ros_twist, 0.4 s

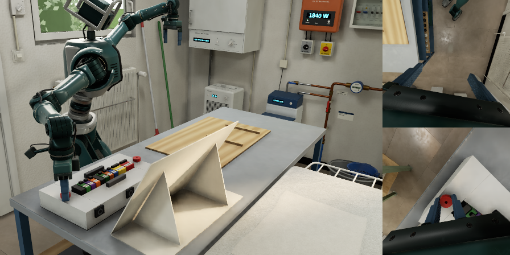R 12 -784 74, -1 0 -100, -16 99 0, 26. L 447 343 392, 0 0 -100, -57 82 0, 110. Base. Camera 213 -1745 624, 16 93 -34, 99 -16 4

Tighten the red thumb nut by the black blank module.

right_twist: {linear: {x: -0.001, y: 0.001, z: -0.003}, angular: {x: 0.00, y: 0.00, z: 0.00}}
right_gripper: {position: 0.012}
left_twist: {linear: {x: 0.000, y: 0.000, z: 0.000}, angular: {x: 0.00, y: 0.00, z: 0.00}}
left_gripper: {position: 0.110}
cmd_vel: {linear: {x: 0.000, y: 0.000}, angular: {z: 0.000}}
